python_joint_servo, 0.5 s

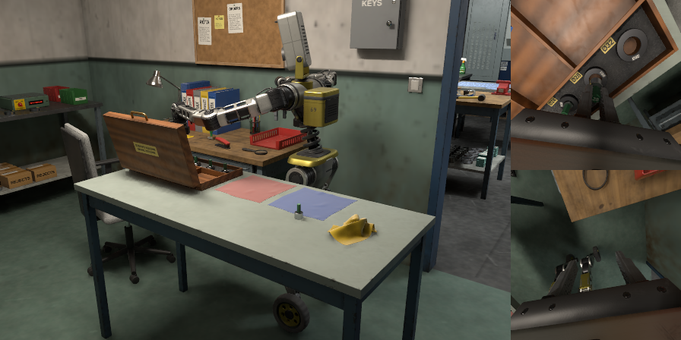R joints 103 73 -103 122 -87 88 -127, 359 -298 172, 0 1 -100, -9 -100 -1, 68. L joints 67 38 -59 61 66 -95 47, 560 323 92, 0 0 -100, 50 -87 0, 13. Torso joints 466. Base. Camera -1071 1895 680, 57 -77 -30, -81 -59 -1
right.servo_j([1.803, 1.279, -1.793, 2.135, -1.514, 1.528, -2.209])
right.gripper.move(0.068)
left.servo_j([1.168, 0.662, -1.027, 1.072, 1.158, -1.660, 0.828])
left.gripper.move(0.013)
torso.move(0.466)
base.move(0.000, 0.000, 0.000)

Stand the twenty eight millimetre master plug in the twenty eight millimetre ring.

left.servo_j([1.148, 0.654, -1.029, 1.061, 1.149, -1.634, 0.824])
left.gripper.move(0.007)
